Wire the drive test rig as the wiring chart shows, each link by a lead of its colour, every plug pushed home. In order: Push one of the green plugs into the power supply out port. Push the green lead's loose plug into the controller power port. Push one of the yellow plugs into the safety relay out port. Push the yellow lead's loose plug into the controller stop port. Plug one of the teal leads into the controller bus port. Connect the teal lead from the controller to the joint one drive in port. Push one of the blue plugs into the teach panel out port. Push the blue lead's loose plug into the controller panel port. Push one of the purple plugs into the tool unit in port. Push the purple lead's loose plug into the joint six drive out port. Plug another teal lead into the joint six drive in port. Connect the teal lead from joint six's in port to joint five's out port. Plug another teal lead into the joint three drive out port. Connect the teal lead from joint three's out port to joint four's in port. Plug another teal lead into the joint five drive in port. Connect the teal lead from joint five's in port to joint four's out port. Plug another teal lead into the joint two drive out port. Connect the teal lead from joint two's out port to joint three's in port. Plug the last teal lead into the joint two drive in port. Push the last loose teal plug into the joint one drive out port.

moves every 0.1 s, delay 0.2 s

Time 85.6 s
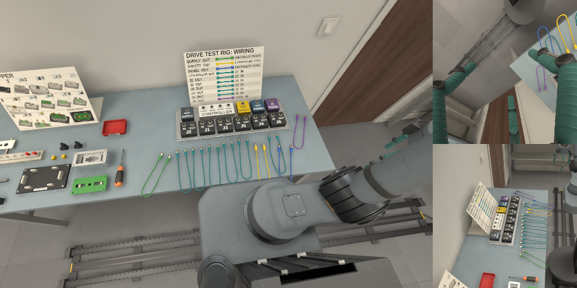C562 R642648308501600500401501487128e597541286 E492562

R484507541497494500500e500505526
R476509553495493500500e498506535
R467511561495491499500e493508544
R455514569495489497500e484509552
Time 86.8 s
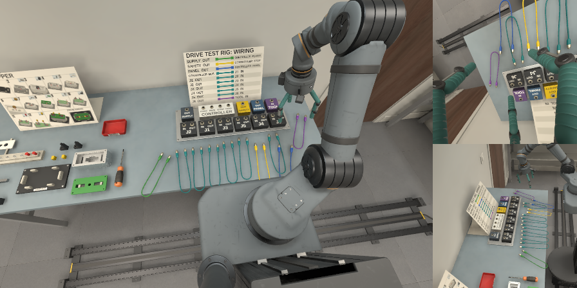C562 R575665376521597489417512445128e564554340 E492562

R397519494508485495500e425519492
R407518484509487497500
R421516479508488499500
R437513478507489500500
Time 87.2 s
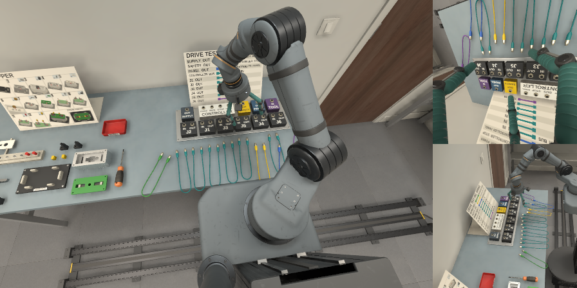C562 R527674380534594504434527430128e528563344 E492562

R454510480505492500500
R468507484503495501500
R483504492502497501500
R494502497
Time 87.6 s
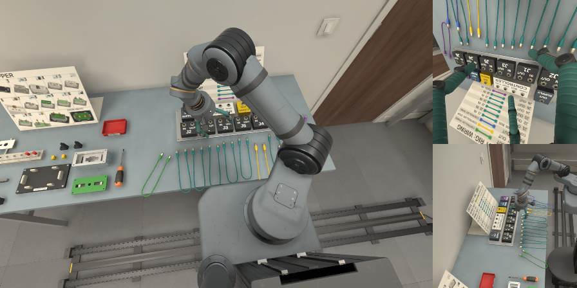C562 R497680371535592519446536424128e505568336 E492562

R500500500
hold
hold
hold
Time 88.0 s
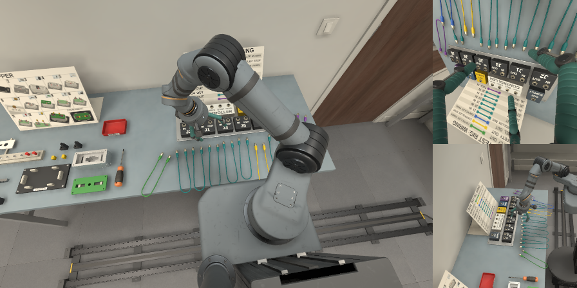C562 R493681369534592522448537423128e502569334 E492562

R500500499500499500460
R497502495500495498460
R493505490500489494460
R488509485500483491460
